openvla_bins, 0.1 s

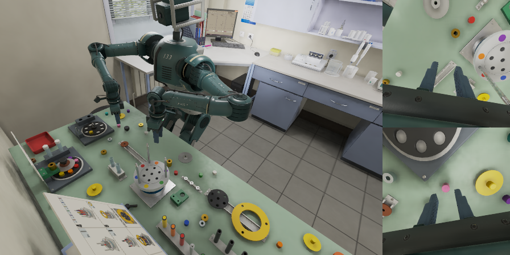R -420 -45 1092, -6 77 63, -32 -62 72, 33. L -147 44 847, -8 77 63, -23 60 -76, 33. Base. Camera 739, 7 -77 -63

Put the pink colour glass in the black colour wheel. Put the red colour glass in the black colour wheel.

128 128 128 128 128 128 77 143 139 120 128 124 125 76 128 128 128
